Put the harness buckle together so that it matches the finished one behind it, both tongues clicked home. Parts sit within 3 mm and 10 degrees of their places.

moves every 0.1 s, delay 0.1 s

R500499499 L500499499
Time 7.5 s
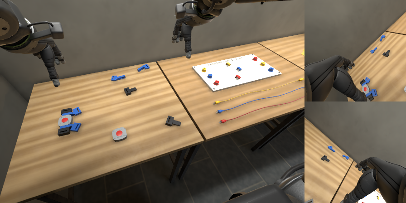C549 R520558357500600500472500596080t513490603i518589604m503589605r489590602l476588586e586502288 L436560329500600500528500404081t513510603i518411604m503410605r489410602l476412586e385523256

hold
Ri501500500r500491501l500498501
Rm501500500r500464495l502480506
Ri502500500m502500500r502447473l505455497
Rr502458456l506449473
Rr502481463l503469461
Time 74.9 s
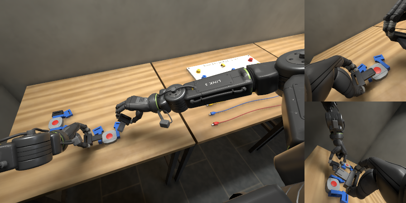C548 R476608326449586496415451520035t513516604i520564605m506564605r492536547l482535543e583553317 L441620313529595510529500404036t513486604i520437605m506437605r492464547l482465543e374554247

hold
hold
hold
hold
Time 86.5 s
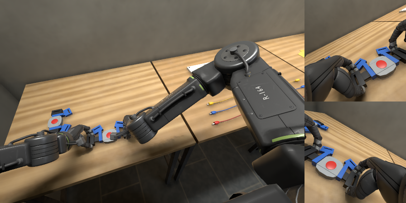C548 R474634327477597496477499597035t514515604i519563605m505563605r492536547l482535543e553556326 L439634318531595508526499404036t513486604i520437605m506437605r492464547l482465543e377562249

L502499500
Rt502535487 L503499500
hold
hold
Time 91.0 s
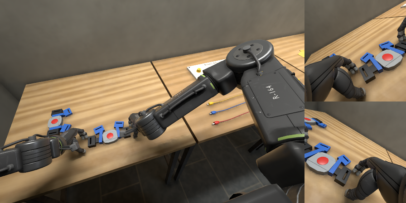C548 R480634329479598495473499596045t512510605i520568605m505568606r492534555l482533550e560555326 L433635314525597507528500404045t512490605i520432605m506432605r492466555l482467550e376561244

L501500497499498504500m499500500
R501500499500499500500 L501500498500499502500
hold
hold
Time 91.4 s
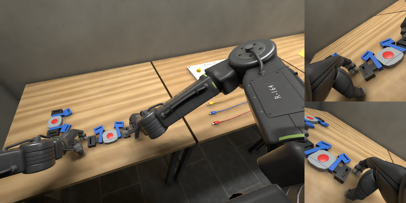C548 R481635329480598494470500595045t512510605i520568605m505568605r492534555l482533550e561554325 L433635313520598507530501405045t512490605i520432605m505432605r492466555l482467550e376561246

hold
R501500499500499500500t500502500i500498500m500497500 L501499499500499500500t500498500i500502500m500502500
Rt500505500i500495500m500495500 Lt500495500i500505500m500505500
R500500499500498500500i500495500m500495500 L501500498500498500500t500495500i500505500
Rt500505500i500495500m500495500e498496501 L501500498499498500500t500495500i500505500m500505500
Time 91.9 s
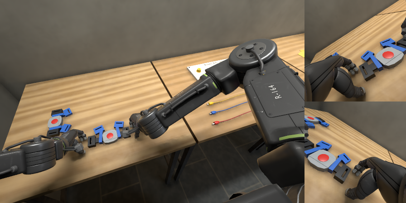C548 R481635329480598493469500595039t513513605i520565605m505565605r492534555l482533550e561554325 L433635313520598507531501405039t512487605i520435605m505435605r492466555l482467550e376561247

R500500500500498500500t500504500i500495500m500495500 L501500498499498500500t500496500i500505500m500505500
Rt500504500i500495500m500495500 L500500498499498500500t500496500i500505500
Rt500504500i500495500m500495500 L500500498t500496500i500505500m500505500
R501500499500499500500t500505500i500494500m500495500 Lt500496500i500505500m500504500
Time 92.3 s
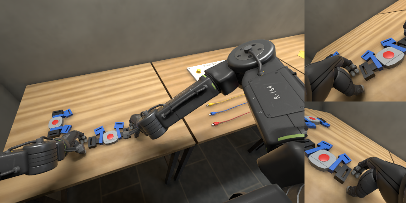C548 R480633329480598493468500595028t513518605i520559605m505559605r492534555l482533550e560552325 L433634313520598507533500406029t513482605i520441605m505440605r492466555l482467550e376559247

Rt500505500i500494500m500495500 L501500499t500495500i500505500m500504500
R500500499t500505500i500494500m500495500 L502500499t500495500i500505500m500504500
Rt500505500i500494500m500495500 L503500499t500495500i500505500m500504501
R499500499t500505500i500494500m500495500 L503500499t500495500i500505500m500504501
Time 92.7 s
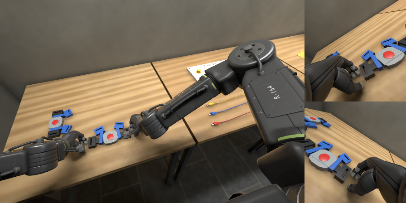C548 R481634329480598493467500594016t513524605i520552606m505553605r492534555l482533550e560552325 L433634313519598507533500406018t513477605i520447605m505445605r492466555l482467550e376559247

R498500498t500505500i500494500m500495500 L504500500t500495500i500506500m500504500
R498500498t500505500i500494500m500495500 L504500500t500495500i500506500m500505500
R497500498t500505500i500495500m500495500 L504500500t500495500i500506500m500505500
R497499499t500506499i500496499m500495500 L504500500t500495500i500505500m500504501
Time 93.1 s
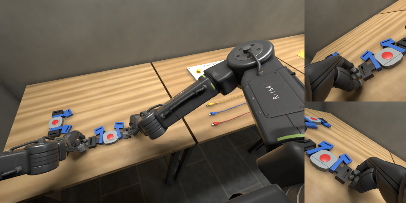C548 R480634328480598493467500594003t513530605i520545606m505547605r492534555l482533550e560552325 L434634313519598507533500406005t513471605i520454606m505451605r492466555l482467550e376559248

Rt500506499m500496500 L504500500t500495499m500505500
R498499499t500503499i499498499m500499500 L504500500t500495500m500505500
R498500499t501511496i498494498m500496498r500500499l500500499 L504500500t500495499i499503499m500502499
R498500499t502520491i497489496m499492495r500500497l500500498 L504500500t501487495i498507497m500505497r500500499l500500499
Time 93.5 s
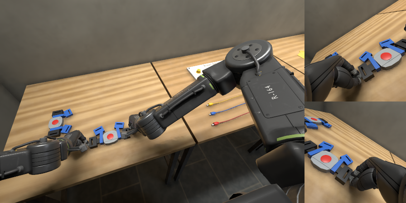C548 R479634328480598493467500594000t513534604i520542605m505543605r492534555l482533550e559552325 L435634313519598507533500406000t513466605i520457606m505457605r492466555l482467550e377560249

R498500498t504526485i496486493m499488492 L504500500t502479490i497511495m499509495r500500497l500500498
R498499498t504525486r500500498l500500498 L504499500t504472485i495514493m499512493l501500498
R498499498t504522488r500500498l500500498 L504499500i495513494r500500498l501500498
R498499499m500490494r500500498 L504499500t503482490i495509496m500508495r500500498l501500498
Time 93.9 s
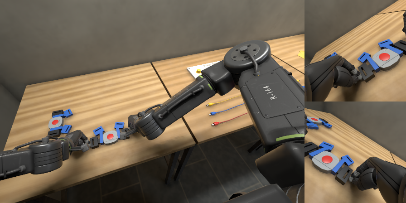C548 R478634328480598493467500594000t512541601i519539604m504541603r492534552l482533547e558553325 L436634313520598507533500406000t513455601i521462604m504462602r492466552l483467548e377560250

R498499499r500500498l500500498 Lt503484490i495511494m500505497r500500498l500500498
R498499499r500500498 L503500500t502490494i496509496m500501500r500500498l500500498
Rr500500498l500501498 Lt501493496i496506497m500500501r500499498
R499500499r500500498 L502499500t503484490i496511494m500504498l500499499
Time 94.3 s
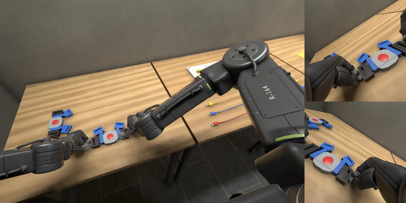C548 R477634328480598493467500594000t512541602i519539604m505541604r492534550l482533545e557553325 L437634313520598507533500406000t513453600i520460605m504465600r492466550l482467545e378560251

Rr500501498l500501498 Lr500499498l500499499
R500500499 Ll500499499
Rl500501499 Ll500499499
Rr499501499 Lr499499499l500499499
Ll500499499
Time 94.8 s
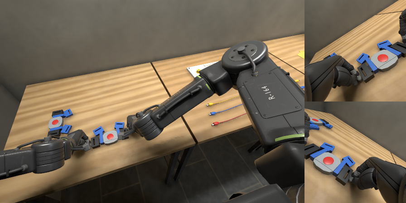C548 R477634328480598493467500594000t512541602i519539604m505541604r492535547l482535543e557553325 L437634313520598507533500406000t512453600i518462604m504466599r492465548l482465543e378560251

Rr499501499
Rr500501500 Lr500499499
R502499498t503514493i498493496m499493496r500500501l500500501 Lt503491495i499506497m500499500r500500501l500500501
R503499497500501500500t501501500i500502500m500501500r500499503l501499503 L500499498501501500500t502505501i501497500m501492503r501503503l501502504
R503498496t501491503i501507501m500506502r500498507l501497505 L500499497t501515504i501491501m501487505r500502505l500501504
R503498496t501490503i501506501r500499504l501498505 Lt500516505i501491502m501487506
R503499497500501500500r500500502 L500500497r500500503l500500501
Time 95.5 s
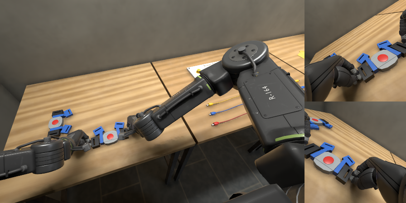C548 R477634327480598493468500595000t512540602i519544605m505544605r491534550l482534546e557553325 L437634313520598507533500406000t513454599i519460603m504464599r492466550l482466546e378560250

R502499498t500495501r500500502l500500502 Ll500500501
Lr500500502l500500501
R500499498l500500501 L501499500r500500502l501501503
Rr500500502 L502499500r500500502
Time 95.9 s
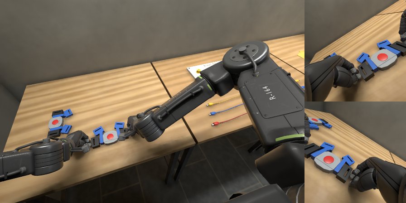C548 R478633327480598493469500595003t513531605i520547606m505547605r491534554l482533549e557553325 L437634313520598507533501405000t513454599i519458604m504464599r492466554l482466548e377560250

R499499498r500500501 L503499500
L503499500
R499500499 L504500501
R499500499
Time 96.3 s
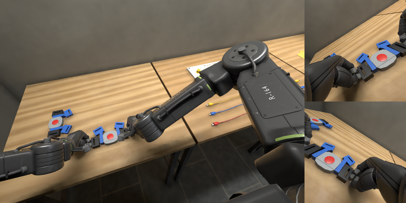C548 R477633326480598493469500595003t513531605i520547606m505547605r491534555l482533550e557553325 L437634313520598507533501405000t513454599i519458604m504464599r492466555l483467550e378561250

R498499499 L504499501
hold
R499499499 L503499500
R499500499 L503499500
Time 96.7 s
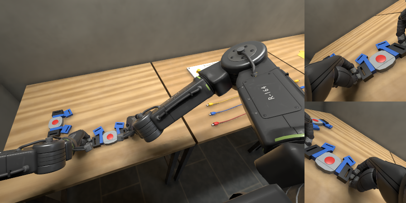C548 R477633326480598493469500595003t513531605i519547606m505547605r491534555l482533550e556553325 L438634313520598507533501405000t513454600i519458604m504464599r492466555l483467550e378561251

Ri501501500
hold
Ri501502500 L502500499500501500500
hold
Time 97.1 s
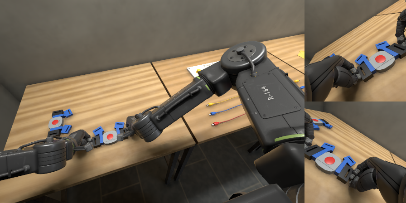C548 R477633326480598493469500595002t513531605i520546605m505547605r491534555l482533550e556553325 L438634314520598507533501406000t513454600i519459604m504464599r492466555l483467550e378561252

L502500499
hold
Ri501502501
hold
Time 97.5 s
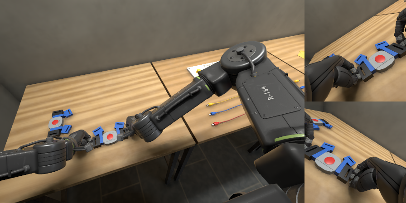C548 R477633326480598493469500595003t513531605i520547605m505547605r491534555l482533550e556553325 L439634313520598507532501405000t513454600i519459604m504464599r492466555l483467550e378561252

R499499498 L502499500
hold
Ri501502500 L503499500
R499500499 Li501494502
R498500499
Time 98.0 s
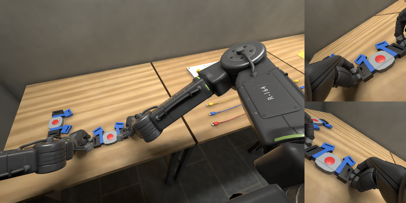C548 R477633326480598493469500595003t513531605i520547605m505547605r491534555l482533550e556553325 L439634314520598507532501405000t513455600i519459603m504464599r492466555l483467550e378561252

L504499500
R498500498
hold
Ri501503502 L504499500
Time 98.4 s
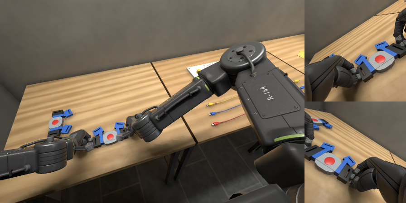C548 R477633327481598493469500595003t513531605i520547604m505547605r491534555l482533550e556553325 L439634314519598507532501405000t513455600i519459603m504464599r492466555l483467550e378561252

R498499497m500501500
Ri501504502
Ri502504501
Ri502504501
Ri502505501
hold
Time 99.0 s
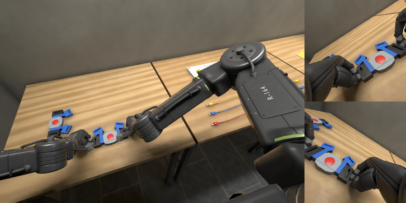C548 R477633327481598493469500595003t513531605i519547605m505548605r491534555l482533550e556553325 L439634314519598507532501405000t513455600i519459603m504464599r492466555l483467550e378561252

Ri503505501
R497500498
L504500500
R496500497 L505500501
hold
R495500497i503505502 L506499501
hold
R495499496i503506502 L507499501
R494499496 Li502491503
R494499495 L508499501i502489503
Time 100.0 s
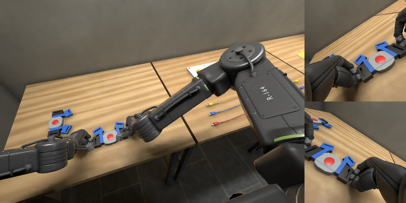C548 R477633327481598494470500595003t513531605i519546605m505548605r491534555l482533550e556553325 L439634314519598507533501405000t512455600i518460603m504464599r492466555l483467550e379561253

R493499495i504508503 Li502488504
R493499495 L508499502i503486504
Li502490503
Ri505509502 L508499502i502492503
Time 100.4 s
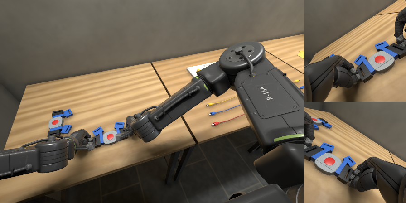C548 R476633327481598494470500595002t513531605i519546605m505548605r491534555l482533550e555553325 L439634314519598507533501406000t512455600i518459603m504464599r492466555l483467550e379561253

Li502493503
Ri505510502
Ri506510502
Ri506510502
Ri506510502
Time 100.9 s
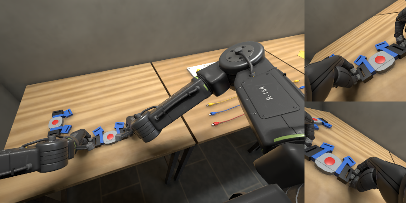C548 R476633327481598494470500595003t513531605i519546605m505548605r491534555l482533550e555553325 L439634314519598507533501406000t512456600i518460603m504464598r492466555l483467550e379561253

Li502491503m501488507
Ri506510503 Li503489504
Ri507510503 Li503488504
L507499500i504486504
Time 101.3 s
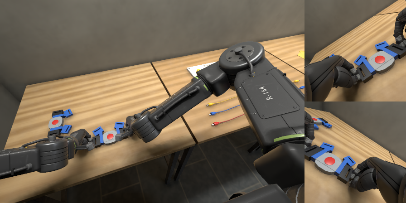C548 R476633327481598494470500595003t513531605i519547605m505548605r491534555l482533550e555553326 L439634314519598507533501406000t512456600i518460603m504464598r492466555l483467550e379561253

R494500496 L506499500i504485504
R496500496 L505499499i505483504
R498500497 L503499499i505482505
R500500497 L502500498i506482505
R501500498 L500500498i506481505
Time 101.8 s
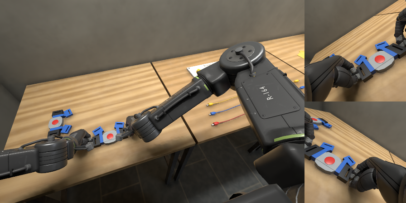C548 R477633327481598494470500595004t513531605i520548606m505548605r491534555l482533550e556554325 L439634314519598507533501406000t512456600i519458603m504464599r492466555l483467550e378561252

R502500499 L499500498i502491503
R502500499i504507501 L499499498i501496501
R503499500 L499499499
R503497500i501503500e502495500 L498497498
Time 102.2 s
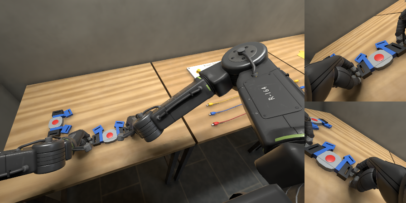C548 R477633327480598493469500595006t513531605i524553607m505548605r491534555l482533550e557554325 L438634314519598507532501405002t513467604i520451606m505454605r492466555l483467550e378561251

R503493500i499500500 L498493498i500499500
R503490499i498497500 L498490498i499500500
R502488499i496494499 L499489498i499501500
R502488500i497494499 L500489499
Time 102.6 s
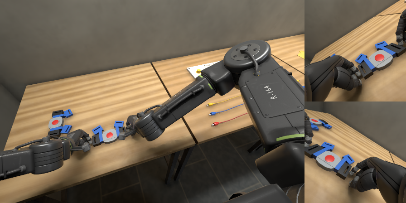C548 R478632327480598493469500595007t513531605i524554607m505548605r491534555l482533550e558552325 L437632313520598507532501405005t513469605i520451605m505453605r492466555l483467550e377560250

R501490500i498496499 L501490499i500501500
R501492500i499498499 L501492499
hold
hold
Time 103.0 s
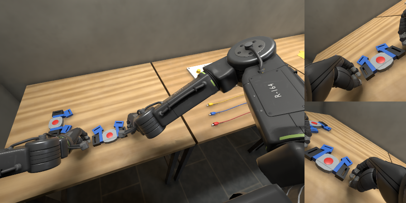C548 R478629327480598493469500595004t513531605i520548606m505548605r491534555l482533550e559550325 L437629313520598507532500405004t513469605i520452606m505453605r492466555l483467550e377559249

hold
hold
R499500499t500495500i500505500m500505500 L502499500t500504500i500496500m500495500
R498500498500500501500t500492500i500508500m500508500 L503499500501500499500t500508500i500492500m500492500
R496500498500500502500 L505499501501500498500i500493500
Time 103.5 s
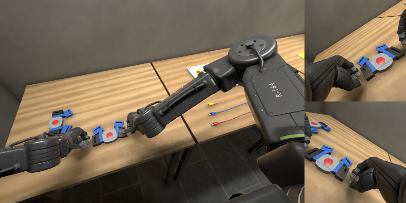C548 R478628327480598493469500595009t513529605i520550605m505550605r491534555l482533550e559550325 L437629313520598507532501405008t513471605i520450605m505450605r492466555l483467550e377558249

R494499498500500503500 L506499501501499497500e501500503
R493499497499499504500 L507499501501499496500
R492499497499499504500 L508499502501499496500
R492499497499499505500 L509499502502500496500
